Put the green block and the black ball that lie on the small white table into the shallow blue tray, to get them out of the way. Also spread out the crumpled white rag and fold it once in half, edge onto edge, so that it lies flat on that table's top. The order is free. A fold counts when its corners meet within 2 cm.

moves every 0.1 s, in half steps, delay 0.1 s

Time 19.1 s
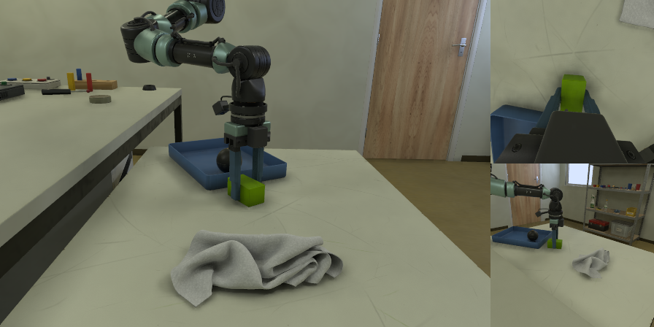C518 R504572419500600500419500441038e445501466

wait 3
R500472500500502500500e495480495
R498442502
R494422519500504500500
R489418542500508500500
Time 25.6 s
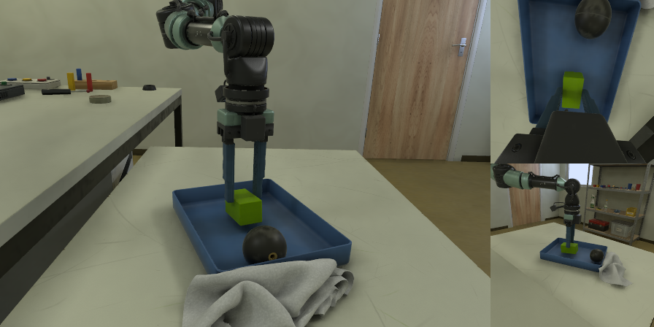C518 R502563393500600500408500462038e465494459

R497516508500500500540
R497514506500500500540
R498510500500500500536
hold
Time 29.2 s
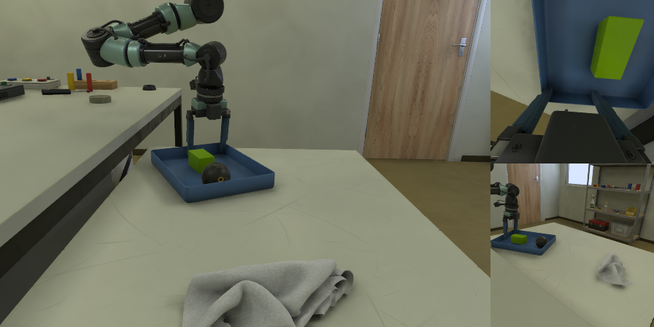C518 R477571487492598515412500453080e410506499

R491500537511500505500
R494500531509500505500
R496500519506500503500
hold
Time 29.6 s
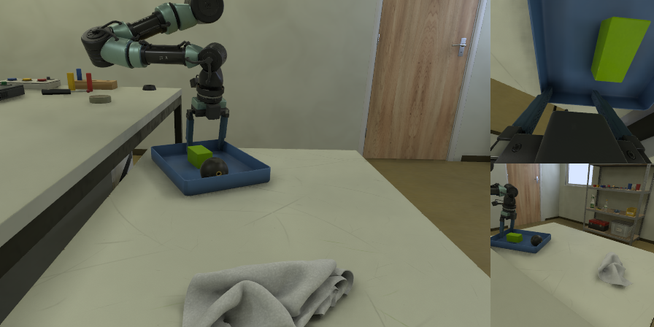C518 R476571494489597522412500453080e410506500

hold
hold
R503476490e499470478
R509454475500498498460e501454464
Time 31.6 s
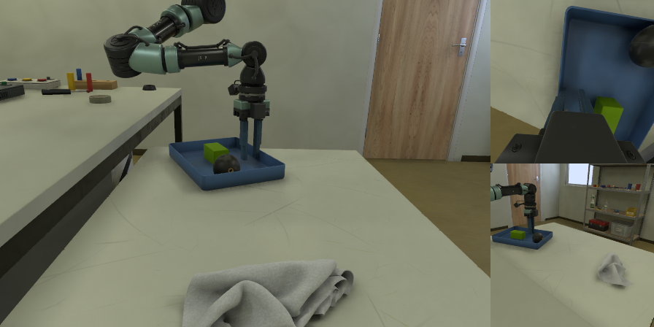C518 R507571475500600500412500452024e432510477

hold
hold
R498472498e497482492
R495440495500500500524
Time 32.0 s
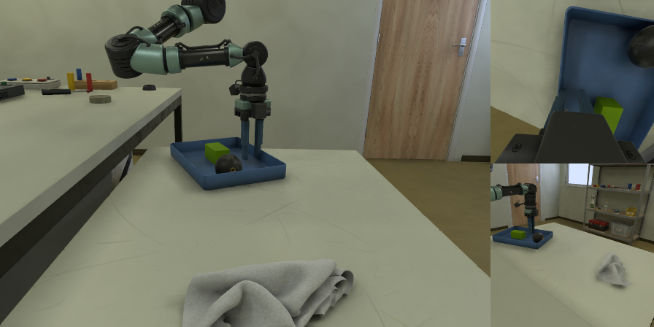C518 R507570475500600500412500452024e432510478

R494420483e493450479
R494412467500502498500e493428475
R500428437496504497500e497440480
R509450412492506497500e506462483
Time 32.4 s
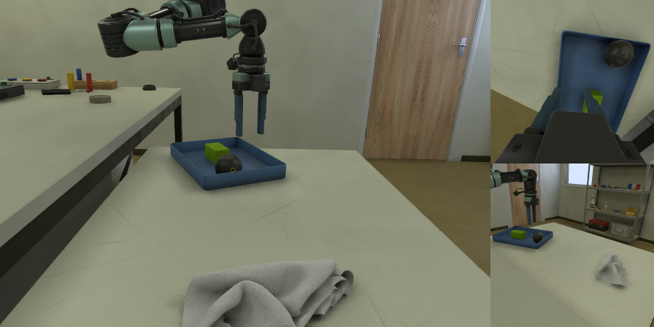C518 R506551467501600498411500454048e430496472

R511470398489508495500e510476487
R512480392487508496500e514480486
R512482390487506496500
R512482390487506496500
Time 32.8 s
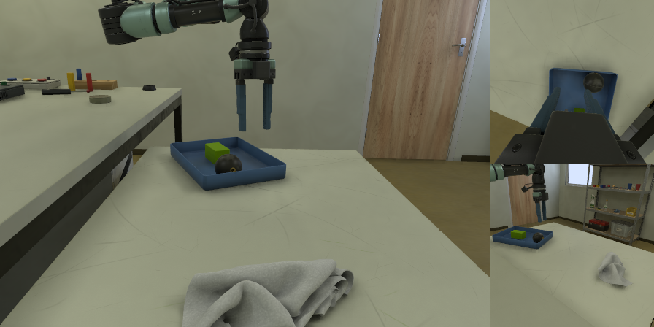C518 R508545443504599490409500459048e434492469

R512482392487508496500
R512482392487508496500e528484482
R514484391487506496500e530480482
R514482389487506496500e540492481
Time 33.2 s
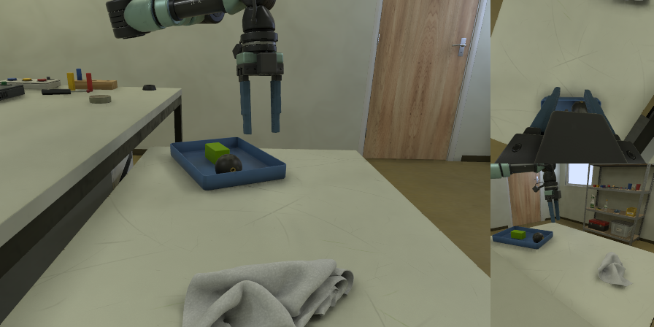C518 R511541419507598482407499464048e440488465

R512482390487508496500
R512484392487508496500
R512484392487508496500
R512482390487506496500
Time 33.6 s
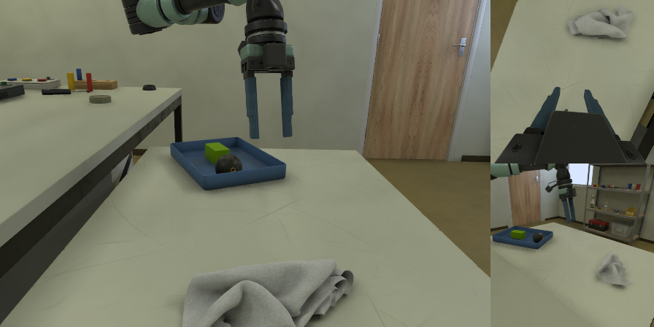C518 R514537395509596474405500469048e452487460

R512482390487506496500e568478483
R511484396488508498500e577470486
R509486414490506497500
R506490439492504497500
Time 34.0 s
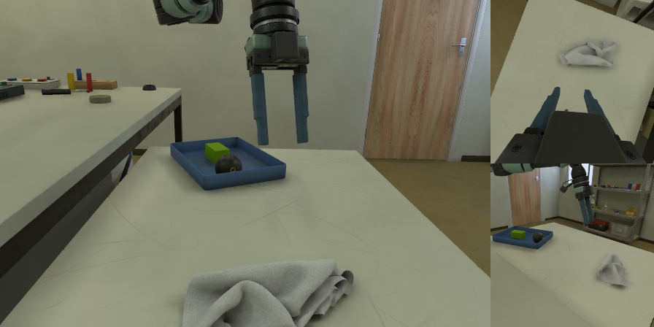C518 R516533373510594467404501474048e468481457

R502496467
hold
hold
hold
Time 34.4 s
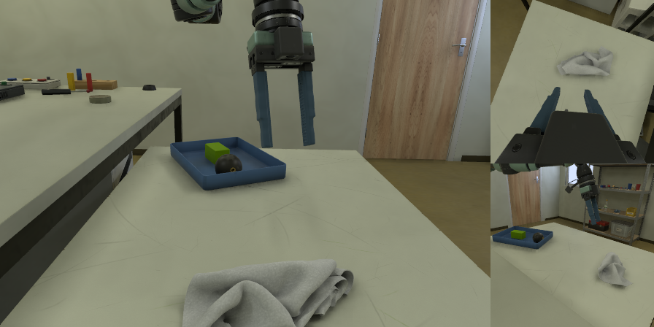C518 R517532369510593464403501474048e473480457

hold
hold
R500504500
R500516500e498518500
R500534500e500536500
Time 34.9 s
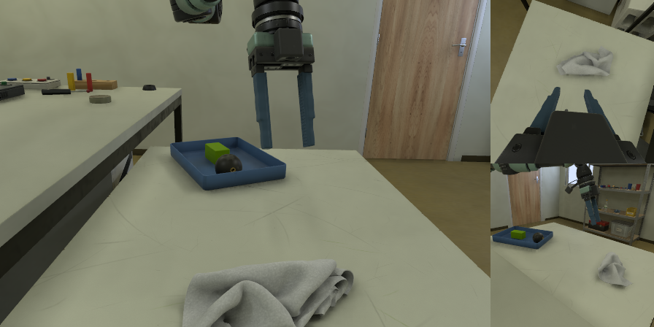C518 R517533369510593464403501475048e472480457

R500546500e500546500
R502550500e500548500
R502554500e498550500
R500550500e498548500
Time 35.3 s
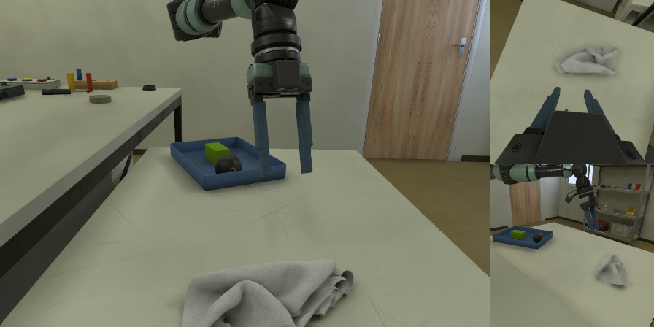C518 R517546369510593464403501474048e472493457

R500540500e498542500
R500524500e500532500
hold
Re500500502
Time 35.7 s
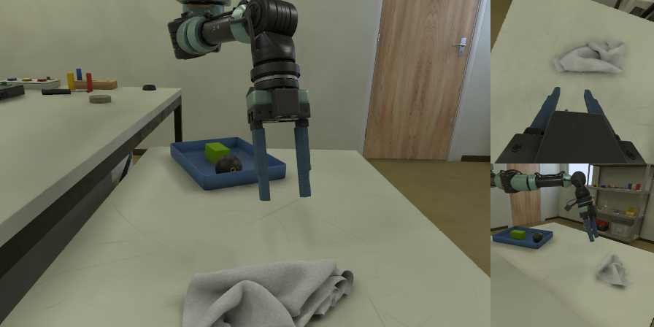C518 R517552369510593464403501475048e472499457

hold
hold
hold
R495510493492502499476
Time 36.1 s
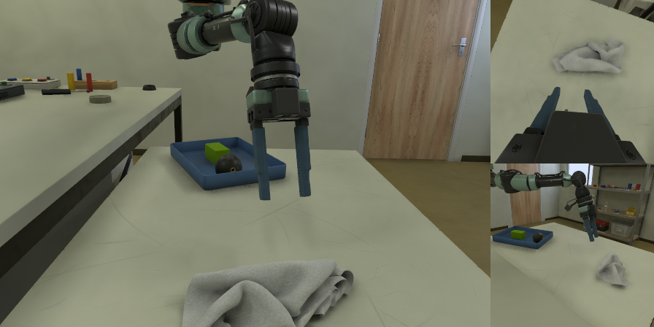C518 R517551369510593464403501474048e473499457

R492520485484502498500
R487530477477502495500
R486534474473502493500
R484536472471504494500
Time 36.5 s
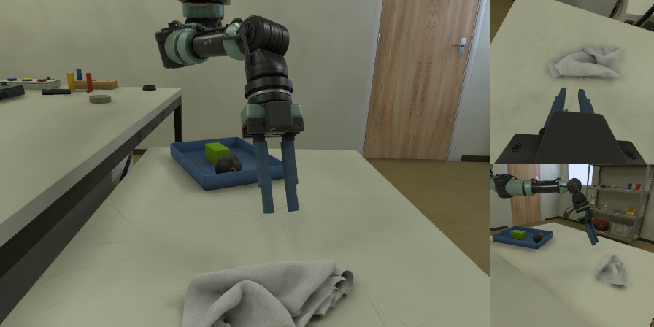C518 R515556366512587452403500476024e466504458

R486534474471504494500
R489526479477502495500
R492518487485500496500
R497510492492500497500
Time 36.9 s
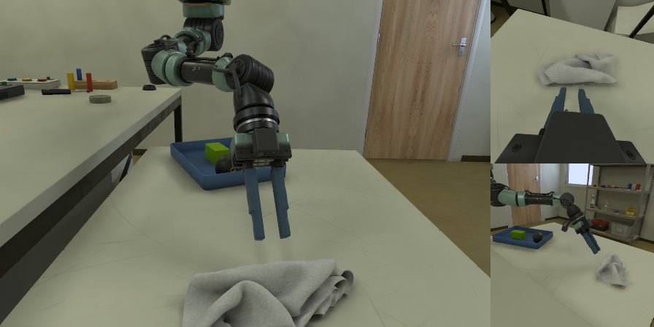C518 R512563360514575435402499478024e456513461

hold
hold
hold
R494514487498492498497
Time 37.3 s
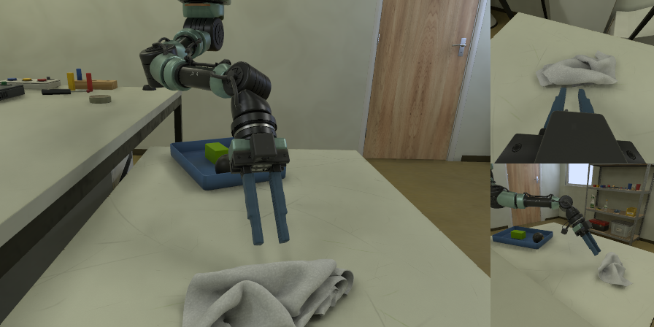C518 R512564360515574434402500478024e456514461

R490526471494484497497
R489530465492482497500
R496528466492482499500
R500520468496490499500
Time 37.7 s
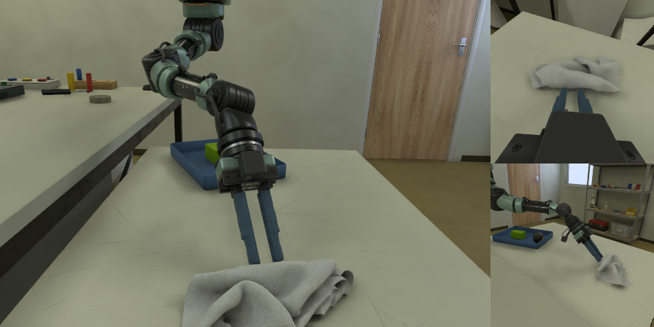C518 R510570353524570433406500466021e459517461

R505510473
R506502485
hold
R500500498
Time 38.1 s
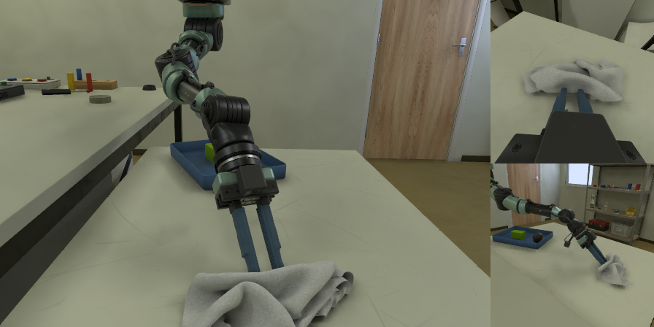C518 R511571349525570433406500465021e465517460

hold
hold
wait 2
R500504500
R500506500
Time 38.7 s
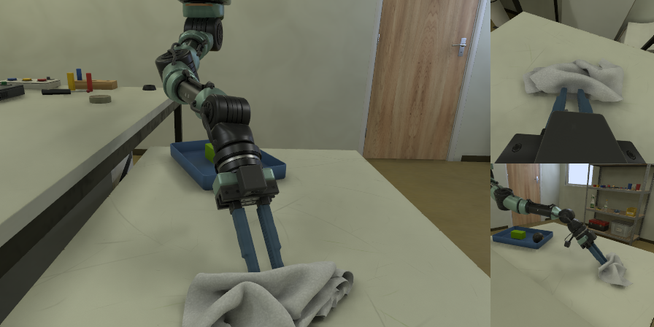C518 R511571349525570433406500465021e465517460

R500508500
R500508500
R500510500
R500514500
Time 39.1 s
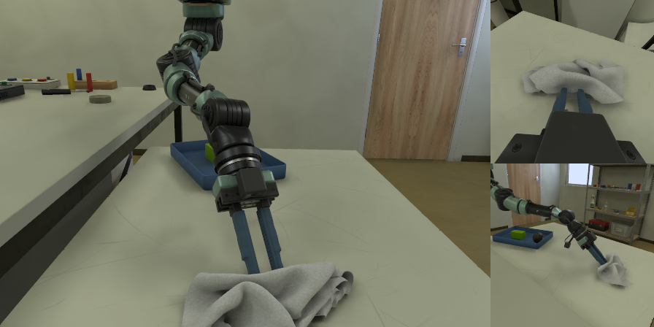C518 R511572349525569433406500465021e465517460

R500502500500500500500
hold
R500502500
hold
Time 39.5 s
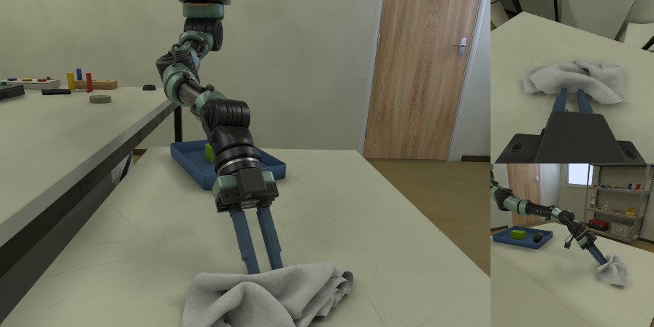C518 R511572349526569432406500465021e465517461

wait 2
R500504502
R499504504
R500504514
R500504528
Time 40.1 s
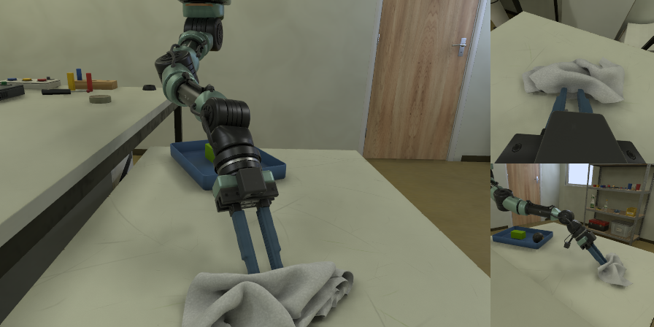C518 R511572350525569432406500465021e464518461

R501504540
R502504544
R500504528
R499504510
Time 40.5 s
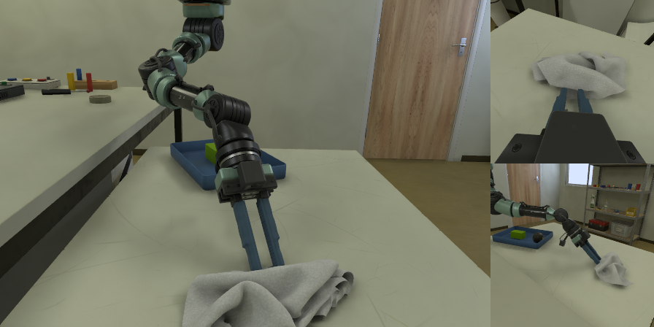C518 R511572358526569432406500465021e454521464

hold
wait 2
R500504502502500502490
R500504502502500502490
R500504500502500500490
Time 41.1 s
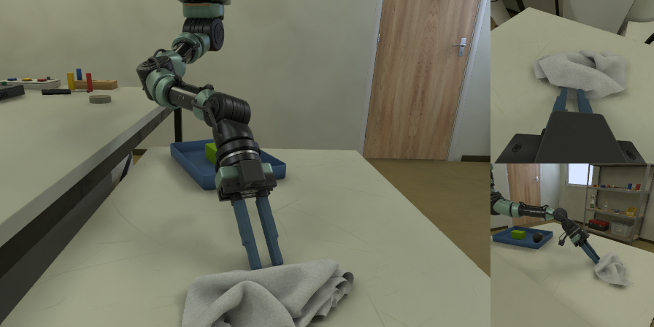C518 R511572358525569433406500465011e453521464

R500504500500500500495
R500504500500500500495
R500504500500500500495
R500504500502500500495
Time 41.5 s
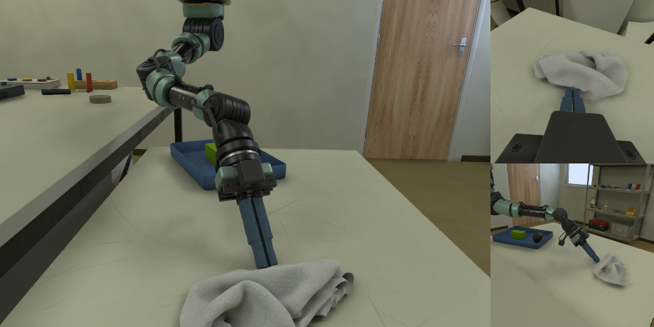C518 R511572358526569432406500465003e453521464

hold
hold
hold
R499490522506500503500
R498476549513500506500e470482502
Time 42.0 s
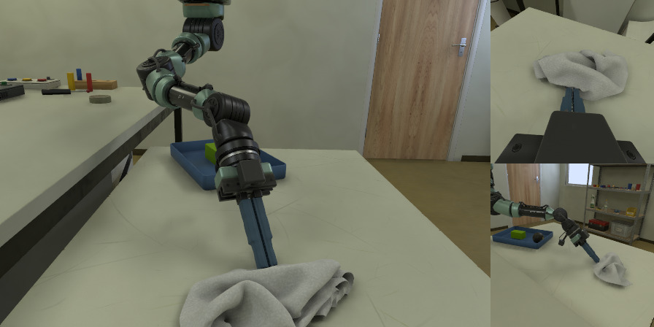C518 R511572359525570433406500465002e452521464

R499462569517502508500e462472503
R501458583523502509500e466468502
R502466595528500511500e472468502
R503476600530498510500e480474501
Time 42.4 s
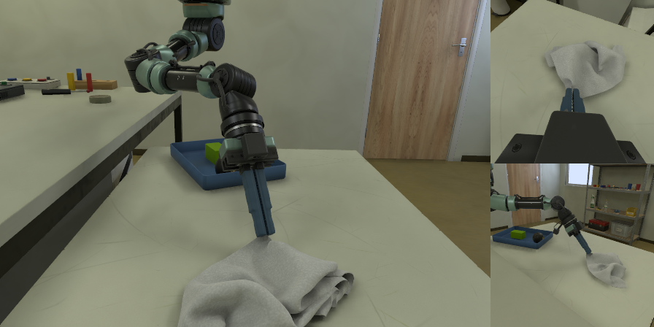C518 R511564375520580444406500466002e445515465

R505486602532498512500e488476500
R509494604532496512500e499476494
R517500603532496514500
R525502602532496514500
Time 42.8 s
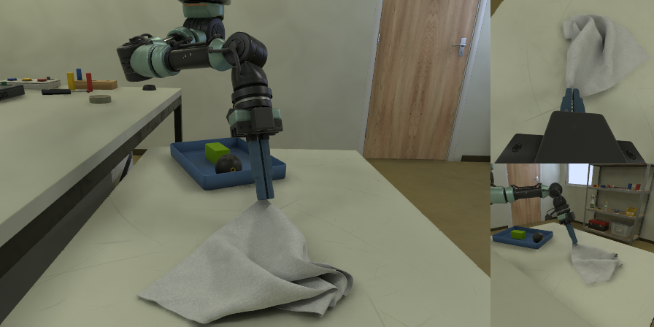C518 R512562397513592463407499464002e443511464

R535502600530496510500
R543502595523496509500e529492488
R550504590521494509500
R553506586519494508500
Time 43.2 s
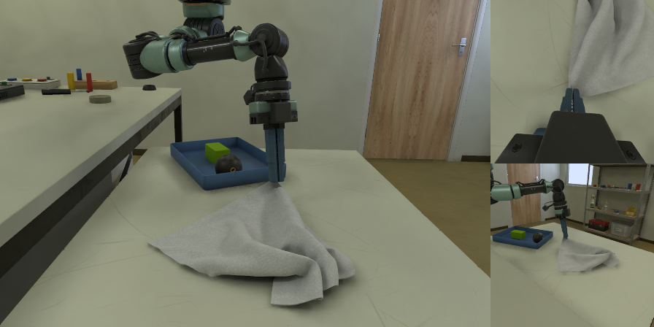C518 R519562416507598480408499461002e448510462

R557506583519496508500
R556506577519496508500
R546504563515496506500
R532504546511496505500e535494493
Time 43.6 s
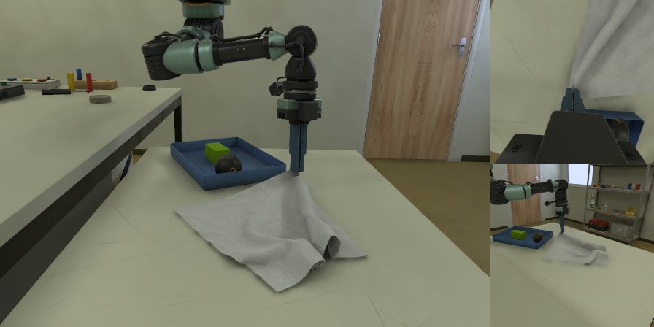C518 R533564436501600496409499458002e461511459

R517502524e518496498
Re504500499
hold
hold
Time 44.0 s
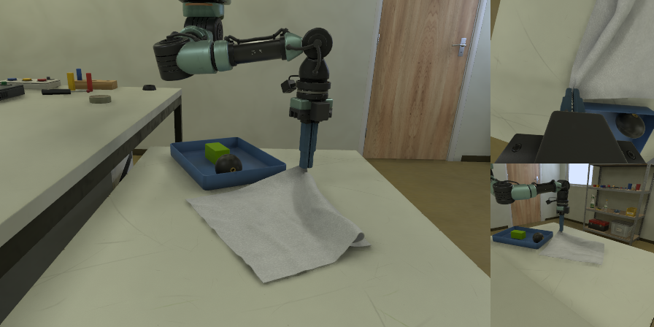C518 R536564440499600500410499456002e464510459

hold
hold
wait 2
R501508508499498504500
R500518516495498509500
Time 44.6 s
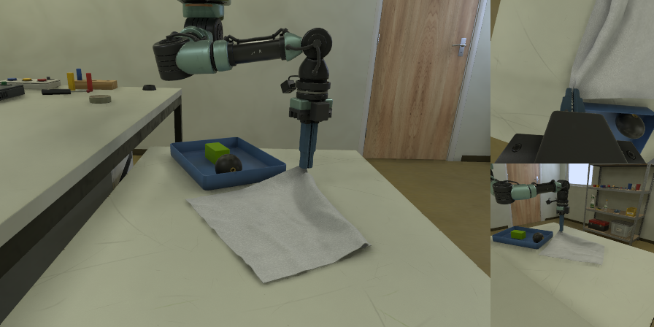C518 R536564440499600500410499456002e464510459

R501526522490496513500
R501528524490496517500
R501524522492496515500
R500516514493498509516
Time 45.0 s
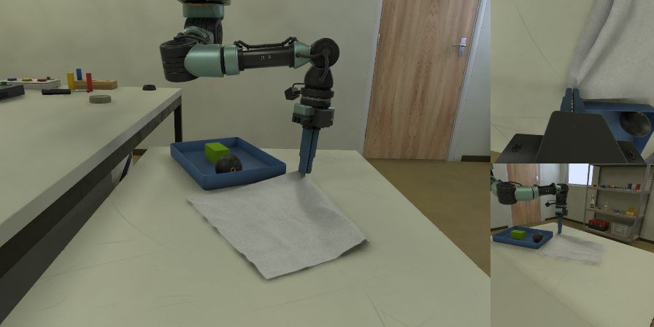C518 R536569445490599494412488455002e468511459

R499508508
R500502502500500502500
R500500500
hold
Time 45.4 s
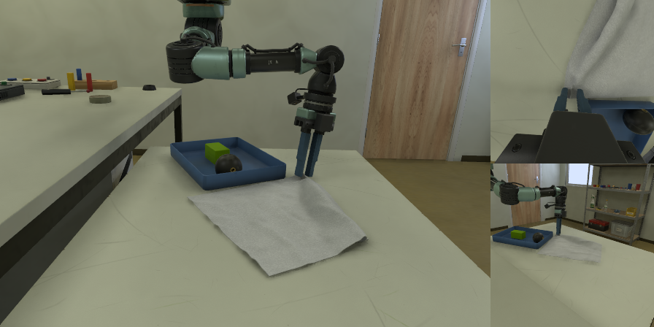C518 R536571447485599491413483454018e470511459

hold
R518494512e514478496
R535482522e531460494
R532450512e528452494
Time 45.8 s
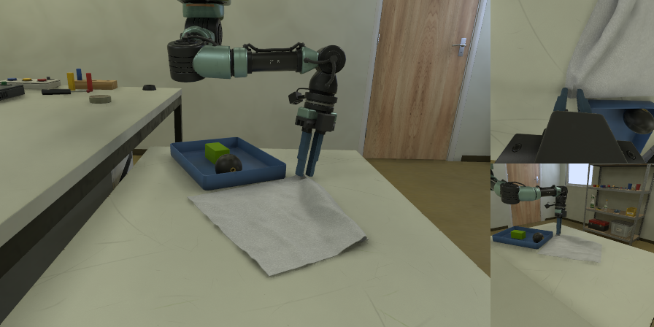C518 R539570449486599491413483454018e474507458

R521424493500500498540e520438495
R520434455497500494540e510442497
R524460420497498490538e508468499
R526480402496498488500e512490500
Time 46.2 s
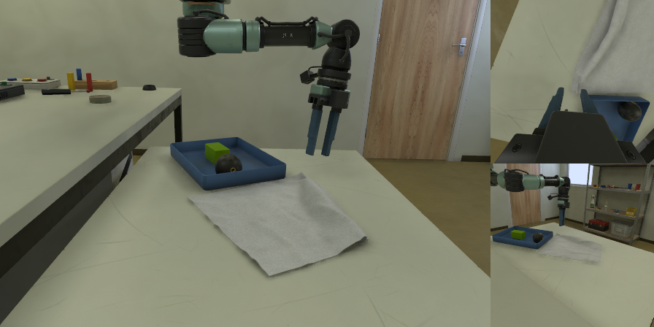C518 R543558445487599490412484454041e476497457

R525488396494498487500e518498500
R525496396494498487500e527500503
R525496394494498489500e535498506
R526494392494498489500e548498510
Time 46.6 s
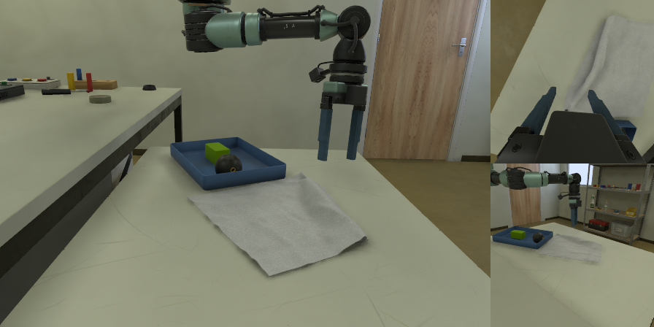C518 R549555423496599487412491454064e481496458

R527496394494498487500e560496514
R525496400490498485500
R522496408486498486500
R517498429484498486500
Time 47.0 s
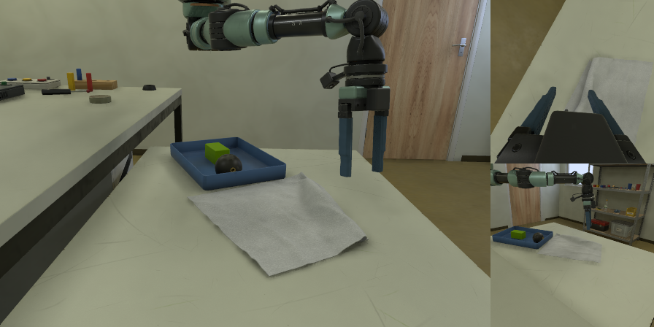C518 R555553398508598482412498453064e498495462

R512500450484498488500
R506500471489500493500
hold
hold
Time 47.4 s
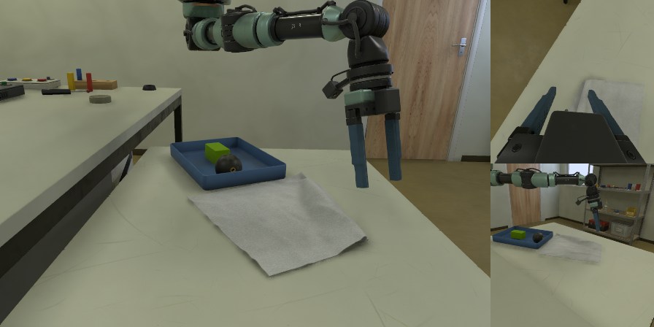C518 R557553389514596474412500452064e499495462

hold
hold
hold
R496512499500508498460
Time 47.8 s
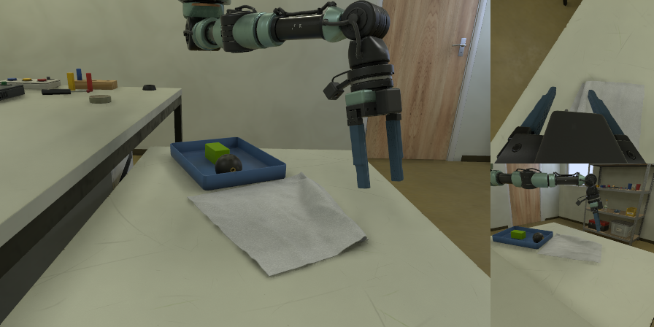C518 R557553389514595474412500452064e499495462

R494524497498520498460
R489536495496528499462
R489542495496532499500
R487546496496530499500
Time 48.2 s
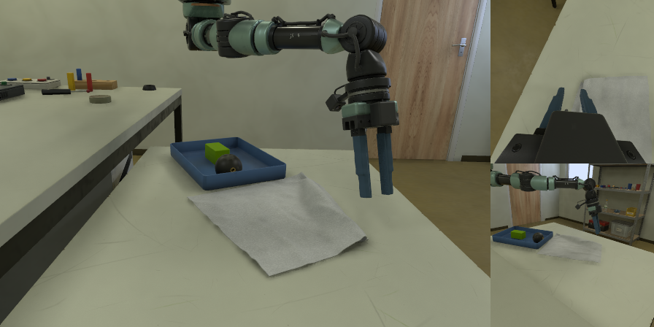C518 R555560388510595469405500470022e496500461

R492546497496524499500
R492548499498514498500
R492546499
R484530498
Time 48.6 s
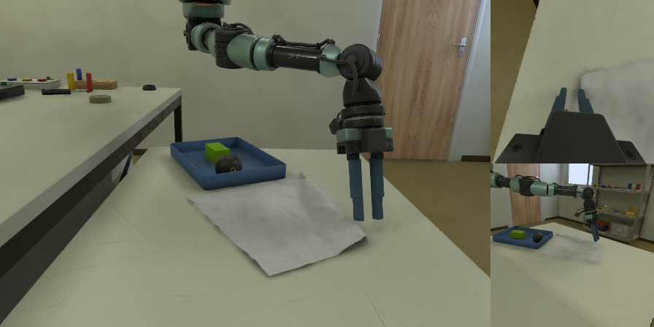C518 R553570387507594466402501481022e495505461

R475512497
R481508496
R494512499e496500499
R500510500e502498500
